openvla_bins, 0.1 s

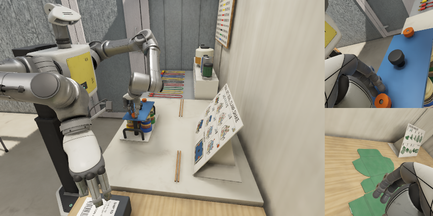R -152 195 426, 2 89 46, 45 40 -80, 40, tips 14 23 134, 26 79 135, 7 78 135, -11 44 71. L -148 28 911, 1 89 46, 60 36 -71, 34, tips 14 -26 134, 26 -76 136, 7 -75 135, -11 -44 71. Base. Camera 583, -2 -89 -46

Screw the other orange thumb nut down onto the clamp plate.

128 128 128 128 128 128 99 128 128 128 128 128 128 128 128 128 128 128 128 128 128 128 128 128 128 83 128 128 128 128 128 128 128 128 128 128 128 128 128 128 128
